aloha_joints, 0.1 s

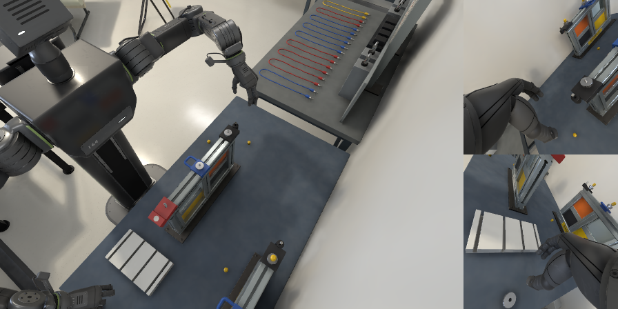R joints 98 96 -125 115 104 -36 -44, 367 -371 118, -3 -2 -100, 67 75 -3, 42, tips 13 12 105, 20 67 106, 5 66 106, -8 34 55, -18 33 50. L joints 137 100 -116 131 84 -76 24, 396 355 343, 0 0 -100, -98 18 0, 62, tips 13 -2 104, 20 -76 105, 5 -77 105, -8 -33 56, -18 -33 50. Torso joints 722. Base. Camera 684 -175 965, -27 44 -86, 83 55 2
[2.392, 1.737, -2.023, 2.291, 1.459, -1.329, 0.419, 0.77, 0.013, -0.002, 0.104, 0.020, -0.076, 0.105, 0.005, -0.077, 0.105, -0.008, -0.033, 0.056, -0.018, -0.033, 0.050, 1.704, 1.682, -2.186, 2.002, 1.809, -0.635, -0.773, 0.52, 0.013, 0.012, 0.105, 0.020, 0.067, 0.106, 0.005, 0.066, 0.106, -0.008, 0.034, 0.055, -0.018, 0.033, 0.050, 0.722, 0.000, 0.000, 0.000]

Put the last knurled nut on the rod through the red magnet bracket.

[2.392, 1.736, -2.022, 2.291, 1.460, -1.330, 0.419, 0.77, 0.013, -0.002, 0.104, 0.020, -0.076, 0.105, 0.005, -0.077, 0.105, -0.008, -0.033, 0.056, -0.018, -0.033, 0.050, 1.557, 1.609, -2.221, 1.770, 2.250, -0.607, -1.411, 0.52, 0.013, 0.012, 0.105, 0.020, 0.067, 0.105, 0.005, 0.067, 0.106, -0.009, 0.034, 0.056, -0.018, 0.033, 0.050, 0.722, 0.000, 0.000, 0.000]
